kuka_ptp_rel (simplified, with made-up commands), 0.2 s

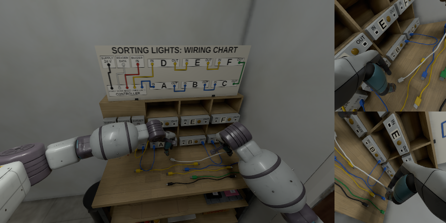R joints 38 36 -19 123 9 -102 10, 638 -329 189, 4 -47 -88, 100 8 0, 3, tips 22 41 153, 24 72 155, 9 56 78. L joints 83 35 -83 104 45 -63 51, 710 -14 120, 0 -1 -100, -91 41 -1, 18, tips 21 -31 153, 23 -85 155, 9 -54 93. Torso joints 539. Base. Head 0 29. Camera 157 -1 694, 88 0 -48, 0 -100 0

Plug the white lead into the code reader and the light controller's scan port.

R: PTP_REL {A1 1.48, A2 -0.09, A3 0.15, A4 1.45, A5 1.69, A6 -1.83, A7 -1.37}
R: GRIP(0.0)
R: SET_thumb({thumb_x -0.3, thumb_y -8.7, thumb_z 3.9})
R: SET_index({index_x -1.6, index_y 7.9, index_z 3.9})
L: PTP_REL {A1 0.12, A2 -0.10, A3 -0.18, A4 -0.22, A5 0.28, A6 0.02, A7 -0.80}
L: GRIP(18.3)
